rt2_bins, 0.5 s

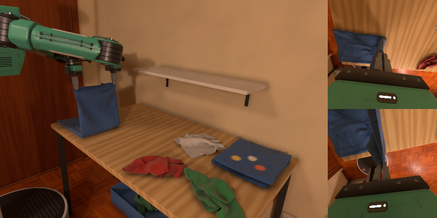R 361 -177 297, 0 -9 -100, 0 -100 9, 4. L 606 -178 295, 0 -8 -100, 0 -100 8, 4. Base. Camera -163 -1336 584, 69 65 -32, 69 -72 4

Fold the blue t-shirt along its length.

0 129 116 128 128 128 128 253 129 116 128 128 128 128 252 126 141 128
